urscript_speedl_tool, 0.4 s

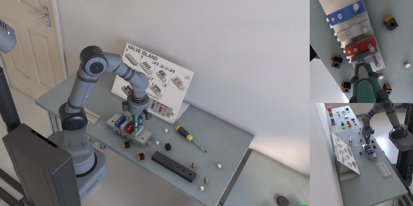R -4 1148 1005, 0 100 0, 22 0 98, 8. Base. Camera 2087, 5 69 72, 100 -7 0

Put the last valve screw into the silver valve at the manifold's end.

speedl(in_tool([-0.001, 0.000, 0.014, 0.00, 0.00, 0.00]), a=5)
rq_move(244)
set_base([0.000, 0.000, 0.000])
